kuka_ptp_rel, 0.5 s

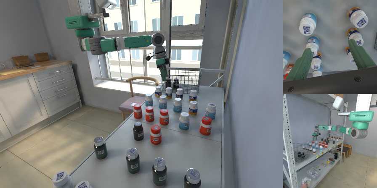R joints 40 90 -88 69 85 -81 20, 660 -54 188, 20 4 -98, -17 98 0, 70. Torso joints 156. Base. Camera 925 -872 457, -43 81 -40, 89 45 -6

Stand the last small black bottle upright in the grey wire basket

PTP_REL {A1 6.32, A2 -3.58, A3 -0.02, A4 -7.22, A5 -0.66, A6 2.41, A7 -13.74}
